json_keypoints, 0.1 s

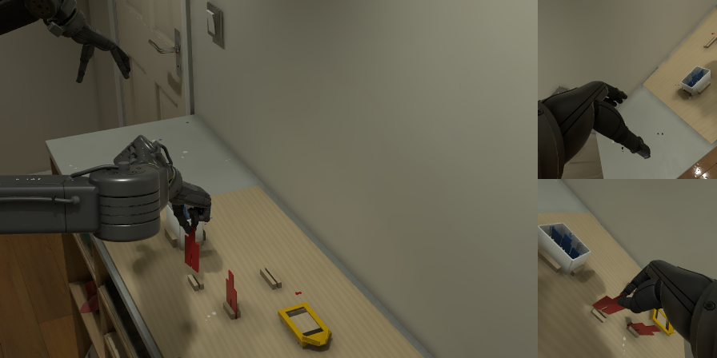R 523 19 999, 2 0 -100, 97 26 2, 0, tips 12 32 104, 14 43 105, 6 37 59, -8 34 53, -17 33 48. L 420 384 1184, 0 0 -100, -100 0 0, 81, tips 13 10 103, 18 -89 104, 3 -90 105, -11 -90 102, -24 -88 86. Base. Camera 274 -1188 1767, 28 83 -48, 95 -31 1
{"right": {"points": [521.5, 18.7, 1118.8, 513.7, 16.3, 998.6, 533.0, 21.5, 999.0], "thumb": [12.5, 32.2, 104.3], "index": [14.0, 42.7, 105.3], "middle": [5.6, 37.0, 58.7], "ring": [-7.9, 33.9, 52.7], "little": [-17.5, 33.0, 47.7]}, "left": {"points": [419.9, 384.5, 1304.2, 369.3, 384.4, 1184.3, 469.9, 384.4, 1184.1], "thumb": [12.6, 10.4, 103.3], "index": [17.7, -89.0, 104.2], "middle": [3.4, -89.5, 105.2], "ring": [-10.5, -90.1, 102.1], "little": [-23.7, -87.9, 85.7]}, "base": [0.0, 0.0, 0.000]}

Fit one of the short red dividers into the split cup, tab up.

{"right": {"points": [517.0, 50.2, 1146.5, 514.9, 46.4, 1026.2, 532.1, 56.9, 1027.2], "thumb": [13.7, 40.0, 101.4], "index": [15.2, 36.0, 102.9], "middle": [5.6, 36.9, 57.4], "ring": [-7.9, 33.9, 51.0], "little": [-17.4, 32.9, 46.4]}, "left": {"points": [420.0, 384.7, 1304.3, 369.4, 384.6, 1184.4, 470.0, 384.6, 1184.2]}, "base": [0.1, -0.2, 0.000]}
